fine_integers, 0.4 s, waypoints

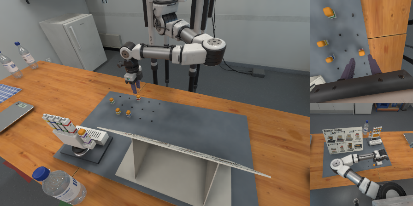R 539 -70 97, 0 0 -100, -100 -9 0, 38. Base. Camera 1057 318 591, -63 -34 -70, -41 91 -8
53878,-7042,9745,23191,-21181,36,3839,0,0,0

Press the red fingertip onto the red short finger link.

53740,-7050,8445,23172,-21174,19,3839,0,4,4
